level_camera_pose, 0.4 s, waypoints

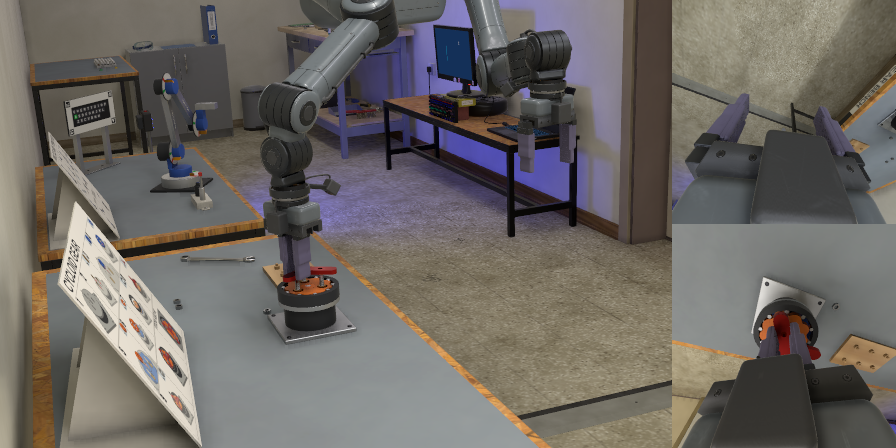R -103 526 1505, 0 100 0, -74 0 67, 19. L 376 408 1705, 0 100 0, -84 0 -54, 94. Base. Camera 1488, -2 28 96, 100 7 0
R474632626500600500426500567019 L594602676500600500416500446094 B500500500

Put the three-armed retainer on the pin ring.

R474632626501600500426500567000
